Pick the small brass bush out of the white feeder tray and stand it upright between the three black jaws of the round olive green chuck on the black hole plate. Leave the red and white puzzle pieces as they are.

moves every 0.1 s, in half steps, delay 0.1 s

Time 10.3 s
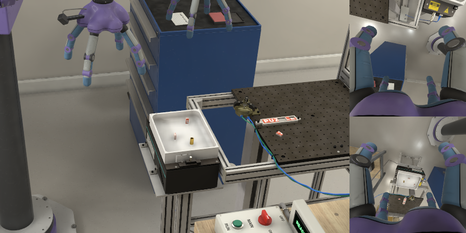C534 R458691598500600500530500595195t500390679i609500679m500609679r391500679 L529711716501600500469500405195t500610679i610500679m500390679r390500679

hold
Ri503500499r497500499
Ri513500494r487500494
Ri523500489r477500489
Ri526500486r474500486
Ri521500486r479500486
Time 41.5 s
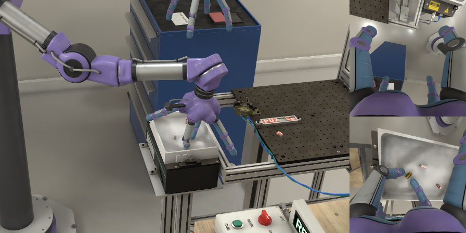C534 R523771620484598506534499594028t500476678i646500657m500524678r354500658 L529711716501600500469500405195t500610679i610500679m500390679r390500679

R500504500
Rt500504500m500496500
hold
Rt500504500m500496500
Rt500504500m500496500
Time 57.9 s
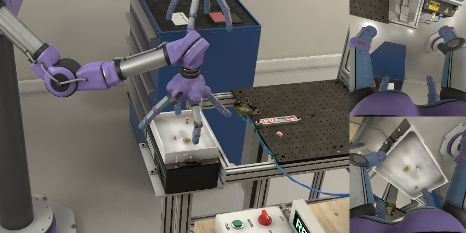C534 R519757623500600500468500595135t500420679i644500659m500575679r358500662 L529711716501600500469500405195t500610679i610500679m500390679r390500679

Rt500511500m500488500
Rt500510500m500488500
Rm500488500
Rt500509500m500489500
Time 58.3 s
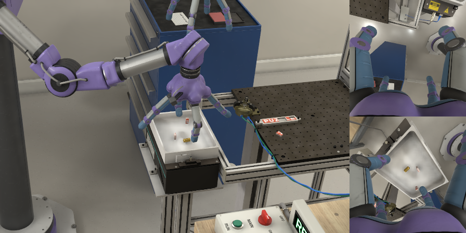C534 R519757623500600500468500595114t500430679i646500657m500563679r359500662 L529711716501600500469500405195t500610679i610500679m500390679r390500679

Rt500511500m500495500
Rt500511500m500496500
Rt500510498i497500503m500483496r497500497
Rt500502500i500500501m500499500r495500496
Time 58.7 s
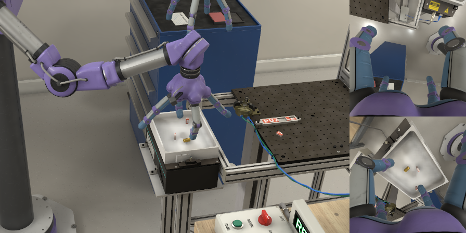C534 R519757623500600500468500595093t500442678i646500658m500555678r359500662 L529711716501600500469500405195t500610679i610500679m500390679r390500679

Rt500506499i499500501m500493499r496500496
Rt500501501i501500499m500501502r495500495
R500502500t500511501m500489496
Rt500511498m500489493
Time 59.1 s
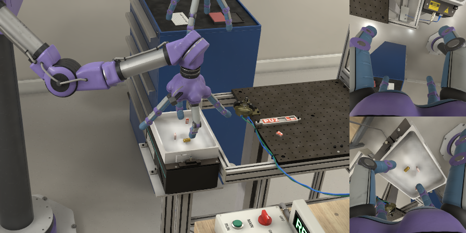C534 R519757623500600500468500595082t500447679i643500660m500549678r359500662 L529711716501600500469500405195t500610679i610500679m500390679r390500679

Rt500512493m500490492
Rt500511488m500487488
Rt500512487m500488491
Rt500512491m500489494
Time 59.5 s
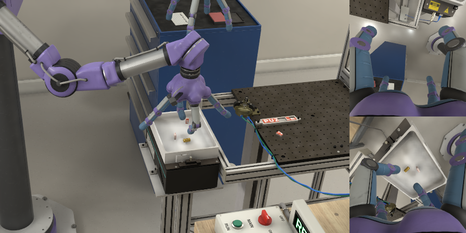C534 R519757623500600500468500595048t500465667i643500660m500532665r359500662 L529711716501600500469500405195t500610679i610500679m500390679r390500679

Rt500508496m500493498
Rm500494499
Rt500502500m500495500
Rt500503500m500495500
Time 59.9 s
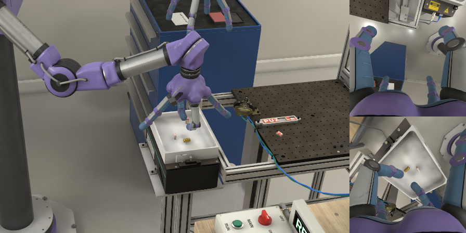C534 R519757623500600500468500595032t500473663i643500660m500524663r359500662 L529711716501600500469500405195t500610679i610500679m500390679r390500679

Rt500504500m500497500
Rt500505500
Rt500505497i501500499m500493496r496500496
Rt500502500i503500498m500499500r495500495
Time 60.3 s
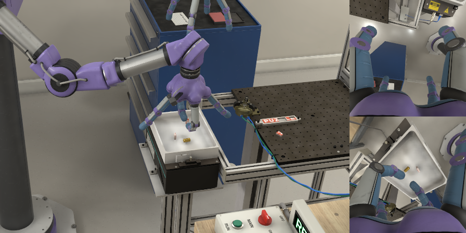C534 R519757623500600500468500595022t500478662i643500660m500520662r360500662 L529711716501600500469500405195t500610679i610500679m500390679r390500679

Rt500502499i502500498m500496498r495500496
R500502500t500500502i503500497m500503502
R500504500500498500500t500500501
R500506500i501500499r496500496
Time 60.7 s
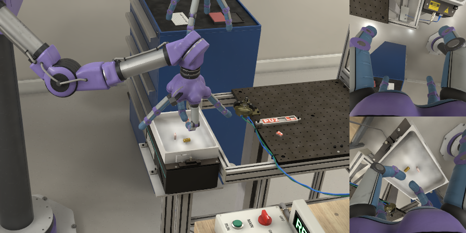C534 R519758623500600500467500595021t500479663i646500658m500519662r356500660 L529711716501600500469500405195t500610679i610500679m500390679r390500679

R500508500
R500508500
R500510500r496500496
R500510500500498500500
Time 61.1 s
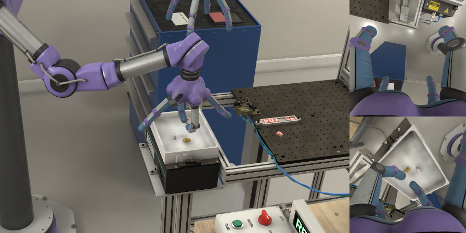C534 R519759623500600500467500594022t500479663i646500657m500520663r357500660 L529711716501600500469500405195t500610679i610500679m500390679r390500679

R498512500r497500497
R498510500
R500512500
R500512500r497500497
